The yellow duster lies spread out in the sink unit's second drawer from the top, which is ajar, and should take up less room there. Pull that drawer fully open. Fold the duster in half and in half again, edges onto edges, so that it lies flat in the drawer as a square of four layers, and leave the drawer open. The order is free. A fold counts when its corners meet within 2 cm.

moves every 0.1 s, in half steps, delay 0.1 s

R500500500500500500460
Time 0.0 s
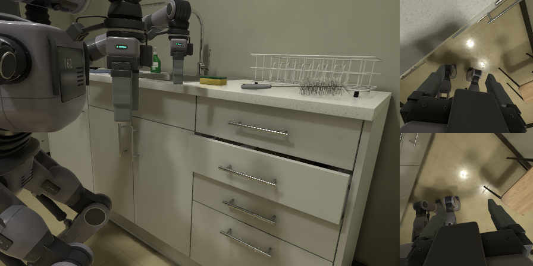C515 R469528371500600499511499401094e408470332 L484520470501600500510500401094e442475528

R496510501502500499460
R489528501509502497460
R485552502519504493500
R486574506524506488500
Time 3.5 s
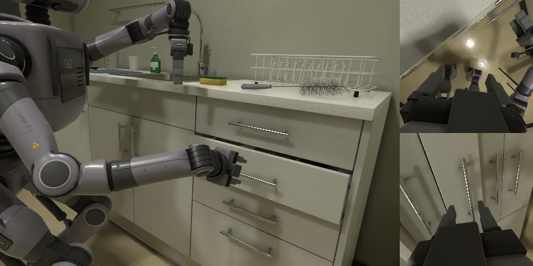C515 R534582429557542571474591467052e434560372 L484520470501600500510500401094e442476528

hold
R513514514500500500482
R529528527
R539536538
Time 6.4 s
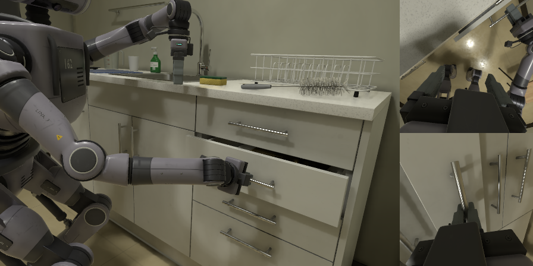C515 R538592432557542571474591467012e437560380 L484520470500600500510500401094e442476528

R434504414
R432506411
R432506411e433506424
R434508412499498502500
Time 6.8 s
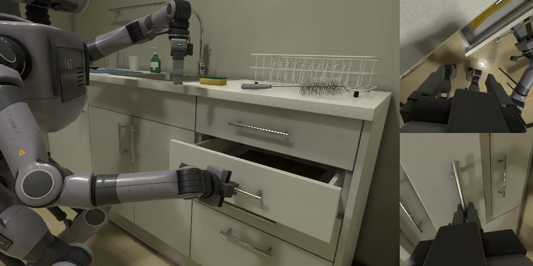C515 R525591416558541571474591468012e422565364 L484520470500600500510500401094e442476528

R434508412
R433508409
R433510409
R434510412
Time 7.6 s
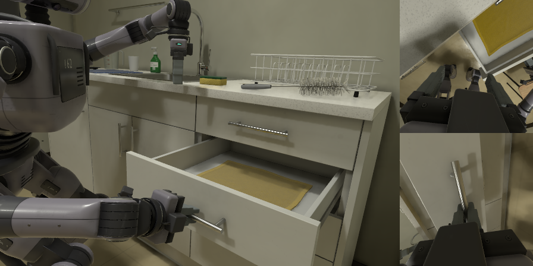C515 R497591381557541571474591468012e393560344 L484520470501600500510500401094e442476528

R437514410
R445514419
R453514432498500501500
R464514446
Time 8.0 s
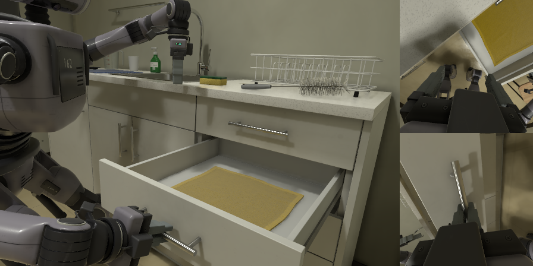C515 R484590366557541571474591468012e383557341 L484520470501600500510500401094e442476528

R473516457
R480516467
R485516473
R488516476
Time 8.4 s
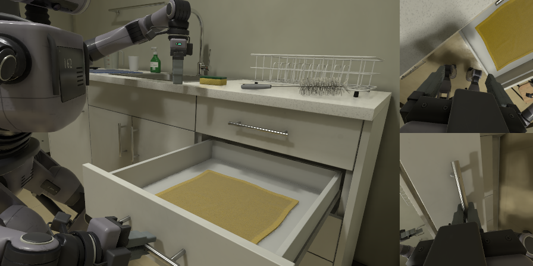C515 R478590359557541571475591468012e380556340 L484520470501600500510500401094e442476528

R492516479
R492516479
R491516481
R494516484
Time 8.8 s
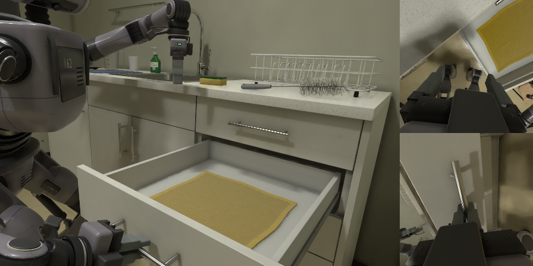C515 R477590357557541571475591468012e379556340 L484520470501600500510500401094e442476528

hold
hold
R501502498500500500500
hold
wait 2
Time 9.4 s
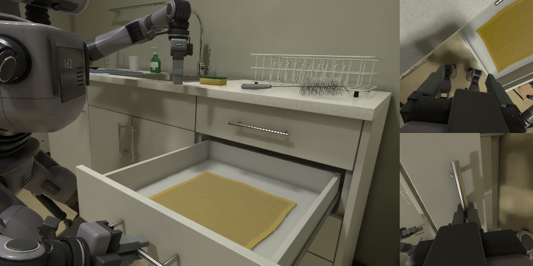C515 R477590357557541571475591468012e378556340 L484520470501600500510500401094e442476528

R500500500
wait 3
R500500500500500500531 L500500500500500500460
L500500500500500500460
L500500500500500500460
hold
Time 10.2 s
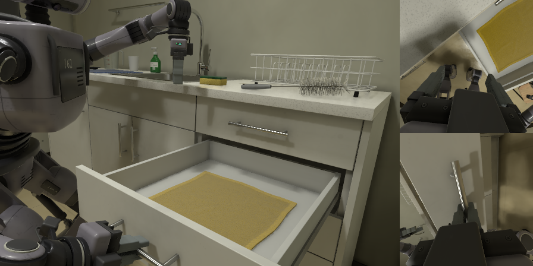C515 R477590357557541571475591468029e378556340 L484520470501600500510500401094e442475528

hold
L500500500500500500469
hold
hold
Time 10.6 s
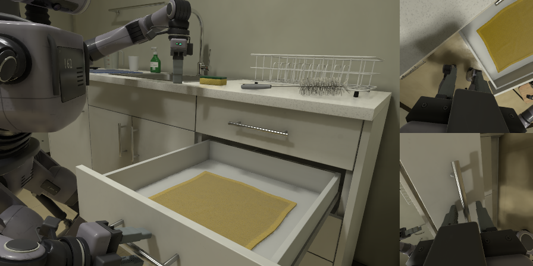C515 R477590357557541571475591468043e378556340 L484520470501600500510500401043e442475528

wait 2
R497500495
R485498475497500503500
R476492453494500505500 L501502496
R490472441490496505500 L505508483499506498500
R514452437483490508500 L511516470499512496500
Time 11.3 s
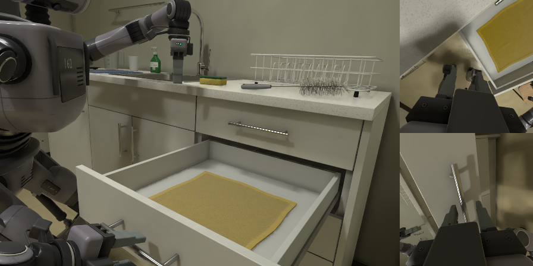C515 R473588350556544570473590466043e378552337 L484520469501600500510500401043e442476527

R536438440476486512500 L516522459498516493500
R548434451471484512500 L517524449498518491500
R555428462469486512500 L521528442497520489500
R558430473468488509500e570412466 L521530437498520487500
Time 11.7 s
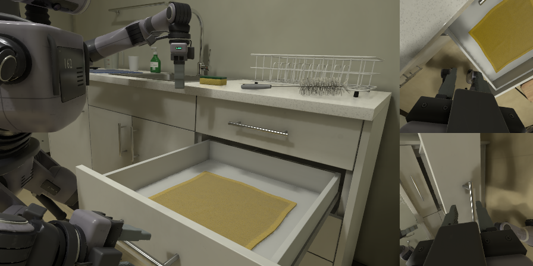C515 R483573337543562565470578445043e392536327 L488526458507600498495498400043e444479519

R554440493471492506500 L518530445497518489500
R552446507472496502500 L517528451499516489500
R550456523475498501500 L515532455497516489500
R559462540473502500500e550500513 L513540450497520489500e501516469
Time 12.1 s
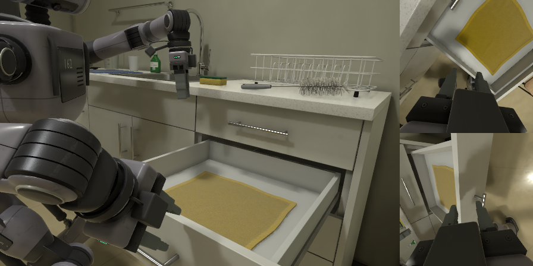C515 R493562337538575554470565430043e403523324 L491531448514599496484498401043e445483511

R568468560471506500500e564524525 L513550448497522489500
R571480571471510498500e570532533 L511554449497522489500
R572490573473514498500e574526538 L507558456497522489500
R575504572473516498500 L501564463499522489500
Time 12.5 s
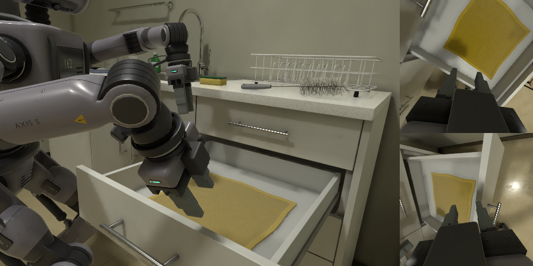C515 R507557349540584536466550420043e418529330 L493542437521597491468498405043e445489505

R576512568473516500500 L497566468498524491500
R576522562473518500500 L495566476498524493500
R577530558470518502500 L493562481497524495500
R575538556470518502500 L491558487499526496500
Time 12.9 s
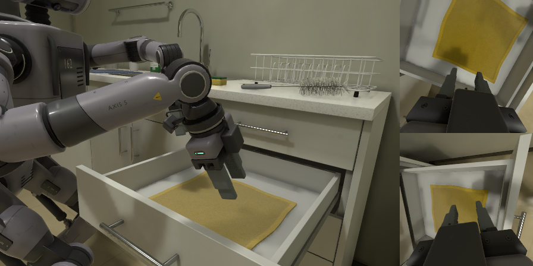C515 R525562365542590510454530416043e436532344 L492558431524596485450499413043e446497503

R572544552468518501500 L490552491501526498500
R569552549469520499500 L491546495500524500500e503524503
R563556548469520499500 L492544498500520500500e501518502
R557562548470520497500 L496548501500512500500
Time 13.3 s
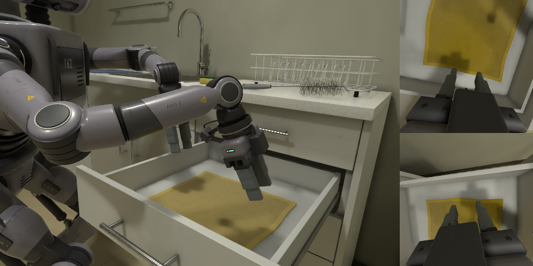C515 R539571375541590487444513418043e451533364 L491567429523596481437500423043e447502504

R547564545472520496500 L496552499500506500500
R536564540476518495500 L500548500
R521560527484512497500 L500540500
R509548513e506494552 L499530502
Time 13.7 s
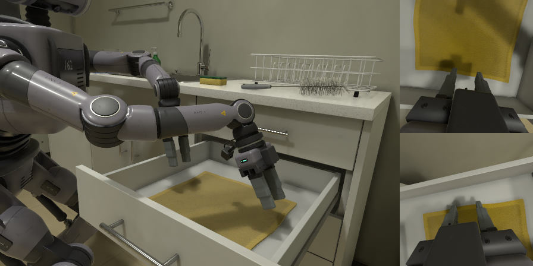C515 R548583384540585464434499425043e458532385 L490577429522596481433500425043e447508503

R500534500498502499500 L498520499
R498518499 L500508500
hold
hold
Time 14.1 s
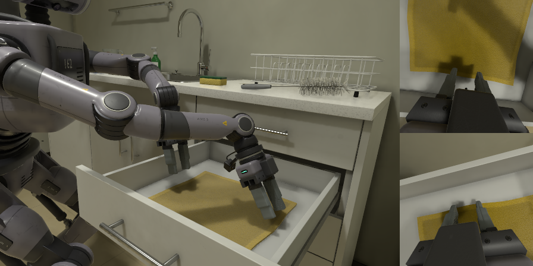C515 R548589385540584462433498426043e458532388 L490581429522596481433500425043e447509503

hold
R495506494 L500506500499500498500
R485514487502500501500 L501524498494500492500
R474522482502500499500 L499538496489500486500
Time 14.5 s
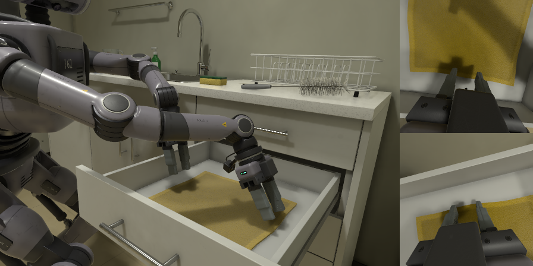C515 R547590384540584463433498426043e457533386 L490583429524595479433500425043e447510504

R473524479502500499500 L500532494487500486500
R479522486 L500518494489502488500
R490518493 L501512498
R497512497 L500512500
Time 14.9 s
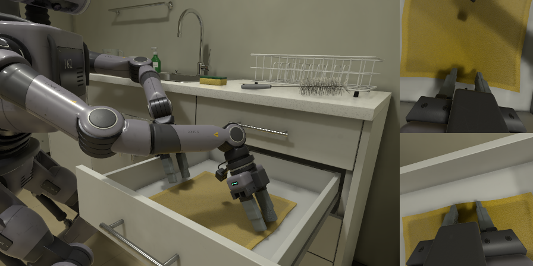C515 R542595381540584464433500426043e453539379 L490588428531591472433500426043e447513507

R501508498
R500508500 L501500498
R500508500 L501500498
L500504500
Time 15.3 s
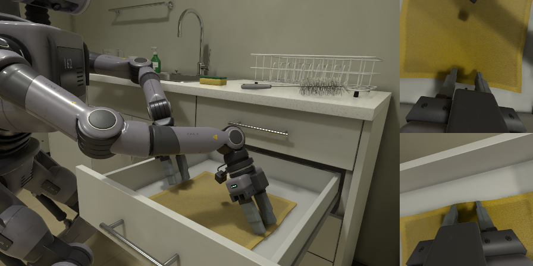C515 R542596380540584463433500426043e453539379 L490589428531591472433500426043e447513507

hold
L500504500
L500504500
hold
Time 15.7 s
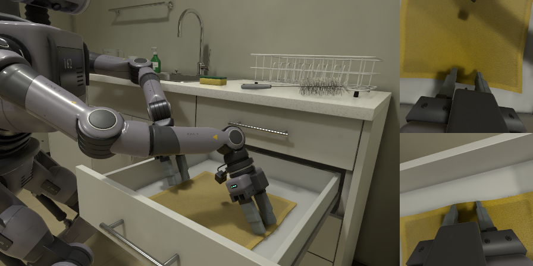C515 R542596380540584463433499426043e453539379 L490589428531591472433500426043e447514507

hold
hold
L500504500
hold
L500504500
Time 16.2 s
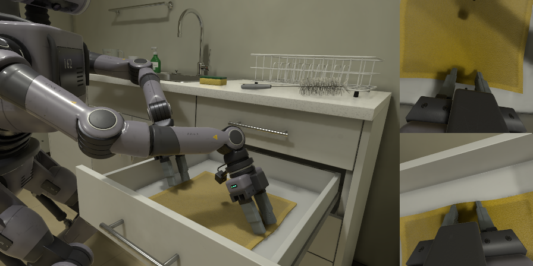C515 R542596380540584463433499426043e453539379 L490590428531591472433500426043e447514507

L500504500
hold
L502504501
hold
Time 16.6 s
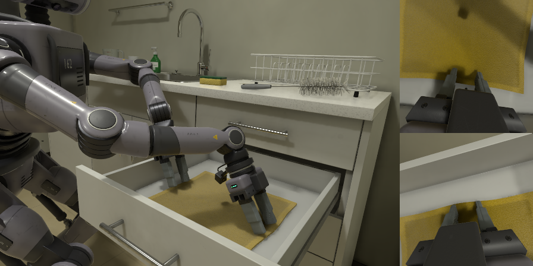C515 R542596380540584463433499426043e453539379 L490590428531591472433500426043e447514507

hold
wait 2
L500504500
hold
L500504500
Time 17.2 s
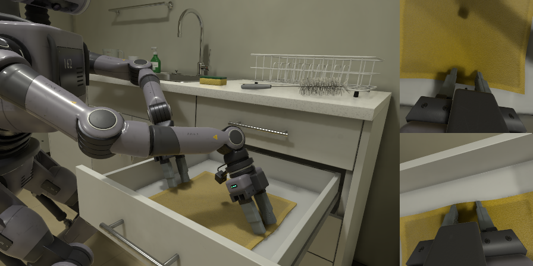C515 R542596380540584463433499426043e453539379 L490591428531591472433500426043e447515507

L501504498
hold
L500504500
hold
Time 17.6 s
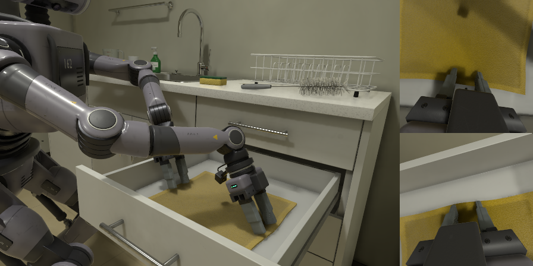C515 R542596380540584463433499426043e453539379 L490592428531591472433500426043e447515506

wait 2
L502504501
L502510501
L500512500
hold
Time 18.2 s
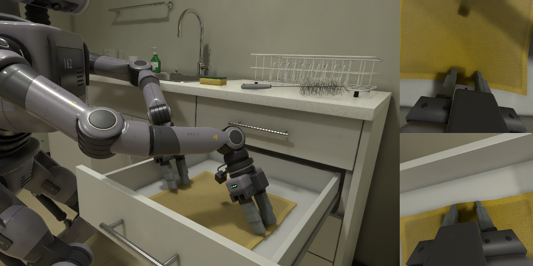C515 R542596380540584463433499426043e453539379 L490593428531591472433500426043e447516506

hold
hold
L500504500
hold
L500506500
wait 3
R500508500502500501490 L500504500500500500490
R500508500502500501490 L500504500500500500490
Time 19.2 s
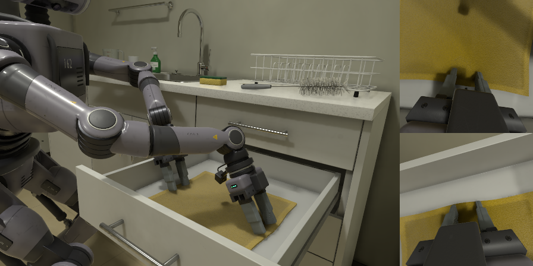C515 R542596380540584463433500426043e453539379 L490593428532591472433500426043e447517506

R500508500500500500490 L500506500499500502490
hold
R500508500500500500490
R501508498502500501490 L500504500500500500490
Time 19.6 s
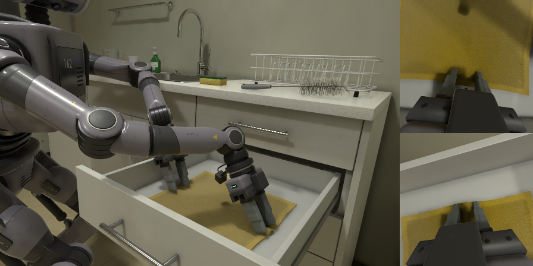C515 R542596381541584463433500426033e453539379 L490593428531591471433500426033e447517506

R501508498502500501490 L500504500500500500490
L500506500502500501490
L500506500502500501490
R498508499500500500490 L500504500500500500490
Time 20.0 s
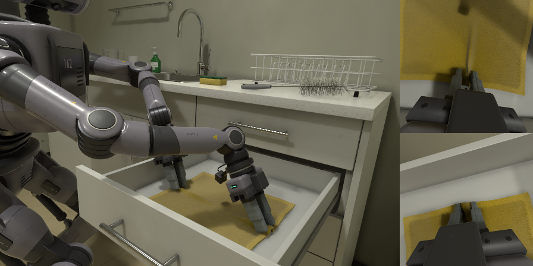C515 R543596381541584464433500426023e453539379 L490593428532591472433500426023e447517506

R498508499500500500490 L500504500499500502490
R501508498499500502490 L500506500499500502494
L500506500500500500494
R500508500500500500494
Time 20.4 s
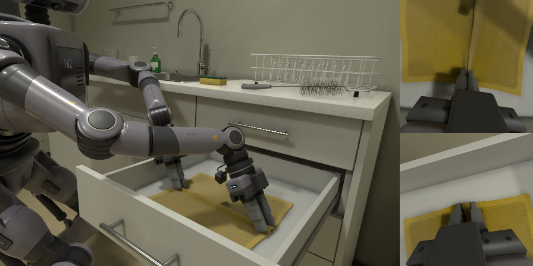C515 R543596380541584464433500426013e453539379 L490593428531591471433500426006e447517506

R498508499500500500493
hold
hold
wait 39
R499502498501500502500 L497498497
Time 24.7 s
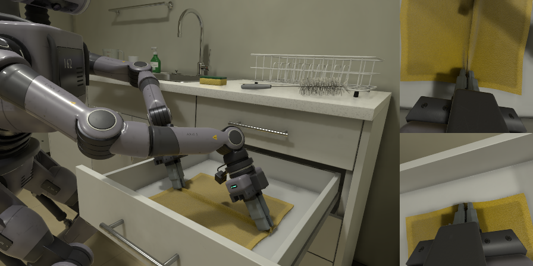C515 R543596381541584464433500425008e453539379 L490593428532590471433500426006e447517506

R495482494501498502500 L492480491500498500500
R493458490501496502500 L488456484498496499500
R491436489501496502500 L485432481497494497500
R489422486503496503500 L483420478497492495500e503446497
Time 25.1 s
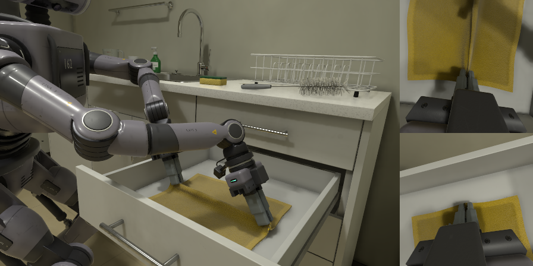C515 R541588379540585465435500424006e452538374 L488585425533590471435500424006e447512506

R489420482503494503500e499486477 L481418473495494494500e500444494
R486420475503494503500e495474459 L478418469495498494500
R481424472503498505500e497466455 L477420466492508493500
R477424464503500505490 L475422464490516491500
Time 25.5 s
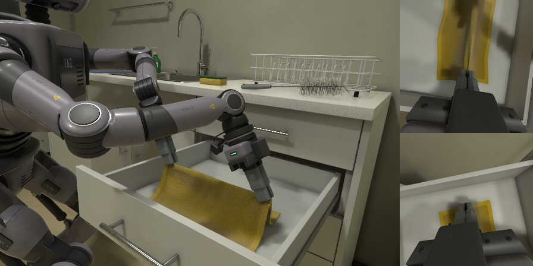C515 R538571374539587469438500422006e451532365 L483568419537587468435500424006e447501506

R475424464505500506500 L475422464489518488500
R475432464505500506500 L475430464489516488500
R480446469503500505500 L480442469492512491500e496472501
R485462479 L485458479493510494500e496476499
